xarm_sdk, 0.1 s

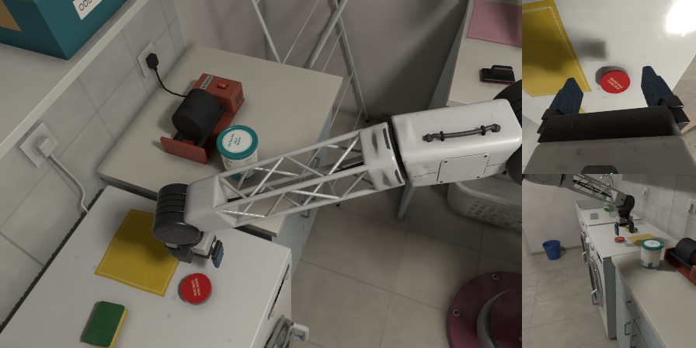R 1054 429 82, 0 -1 -100, -99 -11 0, 94. Camera 717 709 957, 27 -50 -82, -92 -38 -6
arm.set_servo_cartesian([1054.1, 428.9, 82.0, 179.9, -0.3, -83.4])
arm.set_gripper_position(850)

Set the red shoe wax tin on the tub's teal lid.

arm.set_servo_cartesian([1049.4, 470.6, 64.0, 180.0, -0.1, -83.4])
